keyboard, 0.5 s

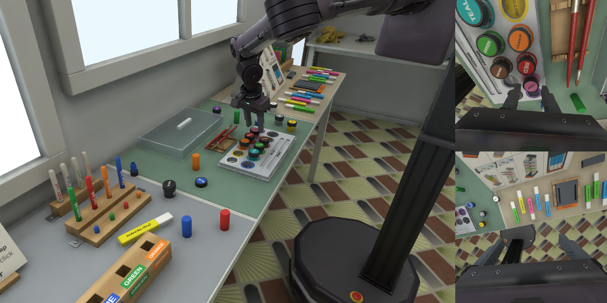R 396 171 1297, 0 100 0, 55 0 83, 110. L 112 469 947, 18 96 20, -74 0 67, 41. Base. Camera 529, 2 52 85, 100 -4 0

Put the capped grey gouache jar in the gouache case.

R> s1 L> d39 r24 w48 k4 j3 z7
